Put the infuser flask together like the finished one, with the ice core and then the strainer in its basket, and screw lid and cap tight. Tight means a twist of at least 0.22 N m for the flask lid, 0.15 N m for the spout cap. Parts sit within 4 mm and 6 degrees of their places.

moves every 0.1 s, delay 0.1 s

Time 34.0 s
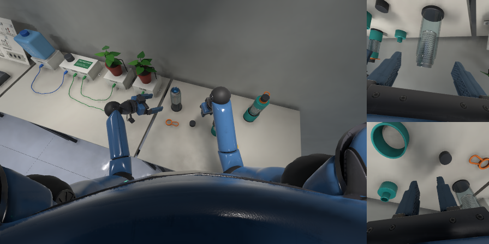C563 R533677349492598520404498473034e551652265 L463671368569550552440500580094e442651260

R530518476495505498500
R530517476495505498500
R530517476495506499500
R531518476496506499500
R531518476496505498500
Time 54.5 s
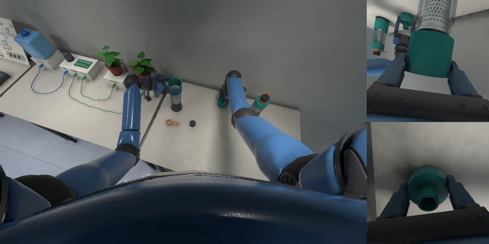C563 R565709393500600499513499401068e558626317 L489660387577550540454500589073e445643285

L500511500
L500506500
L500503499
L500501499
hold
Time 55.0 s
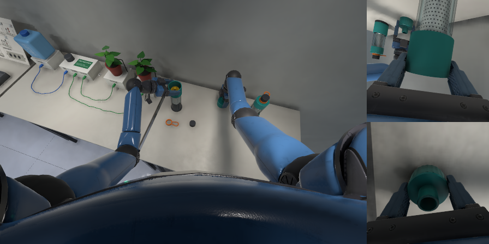C563 R565709393500600499513499401068e558626317 L489664387577550540454500589073e445644284

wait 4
L499499500
hold
L500499499
hold
hold
L500500500
L501501500
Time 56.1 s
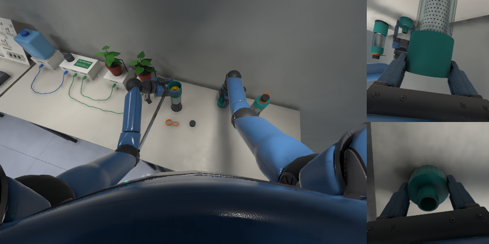C563 R565709393500600499513499401068e558626317 L488664387577550540454500589073e445644284

L501501500
L500502500
hold
L500501499
L500502499
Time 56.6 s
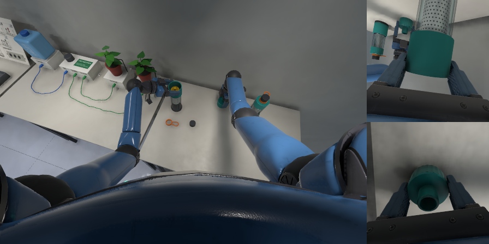C563 R565709393500600499513499401068e558626317 L489665387577550540454500589073e445644284

L500502499
L500501500
L500501500
hold
hold
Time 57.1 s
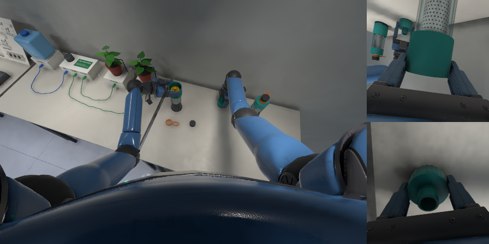C563 R565709393500600499513499401068e558626317 L489665387577550540454500589073e445644284

hold
L500501499
L500502500
L500503500
L500502500
L500503499
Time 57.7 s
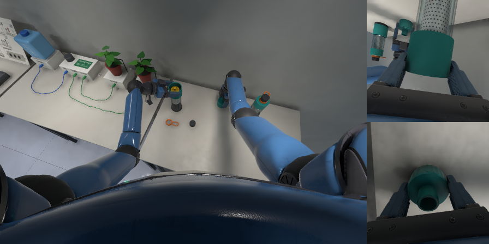C563 R565709393500600499513499401068e558626317 L489667387577550540454500589073e445644284

L500502499
L500501500
hold
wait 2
L500502499
L500505499
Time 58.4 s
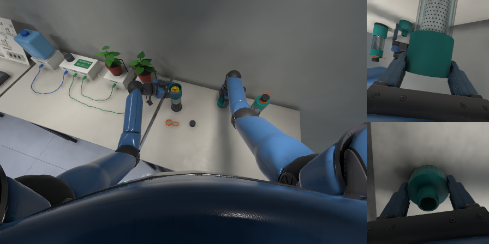C563 R565709393500600499513499401068e558626317 L489668387577550540454500589073e445644284

L500509500
L500512500
L500513500
L500514499
L500514499
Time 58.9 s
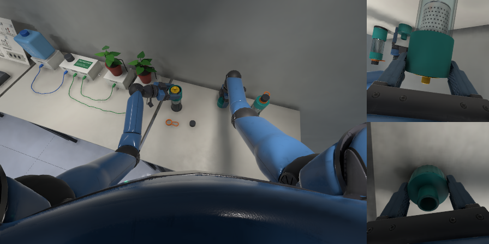C563 R565709393500600499513499401068e558626317 L489674387577550540454500589073e445644284

L500515500
L500514500
L500512500
L500509500
L500506500
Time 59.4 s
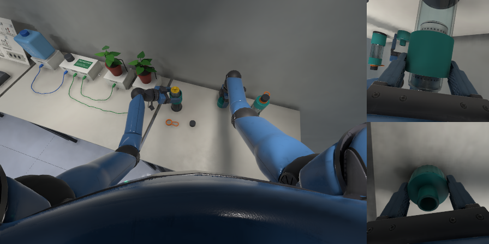C563 R565709393500600499513499401068e558626317 L489681387577550540454500589073e445644284

hold
L500501499
hold
hold
L500501500
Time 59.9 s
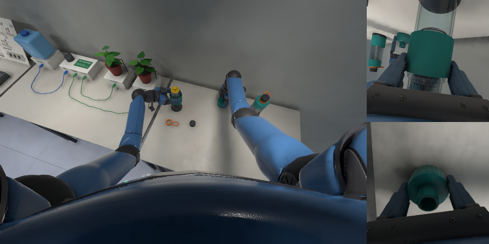C563 R565709393500600499513499401068e558626317 L489683387577550540454500589073e445644284

L500504500
L500508499
L499511499
L499513499
L500514500
